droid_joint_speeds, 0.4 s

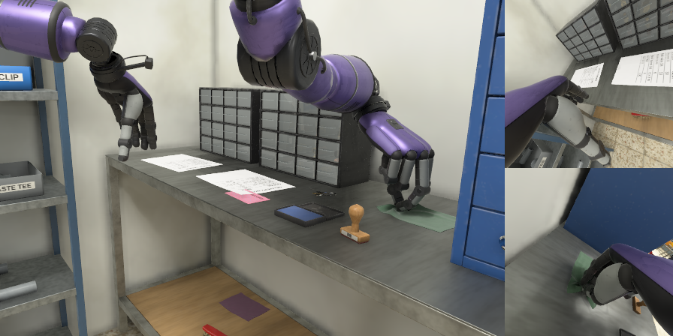R joints 36 12 23 51 -40 -102 111, 664 -786 904, -1 -2 -100, -76 -65 2, 0, tips 27 76 214, 41 94 218, 10 92 216, -18 75 98, -39 73 89. L joints 63 13 -92 87 25 -74 85, 763 -26 1006, 0 0 -100, -100 0 0, 168, tips 26 19 216, 37 -182 218, 7 -183 219, -22 -184 213, -49 -181 180. Torso joints 797. Camera -349 -502 1207, 97 11 -22, 11 -99 1

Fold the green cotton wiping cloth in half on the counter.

[-0.02, -0.01, -0.01, 0.10, -0.02, -0.06, -0.03, 1.00, 0.001, 0.006, 0.000, -0.002, -0.003, -0.002, 0.000, -0.005, -0.002, 0.000, 0.000, 0.000, 0.000, 0.000, 0.000, 0.00, 0.01, 0.00, 0.01, 0.00, 0.00, 0.00, 0.00, 0.000, 0.000, 0.000, 0.000, 0.000, 0.000, 0.000, 0.000, 0.000, 0.000, 0.000, 0.000, 0.000, 0.000, 0.000, 0.000]
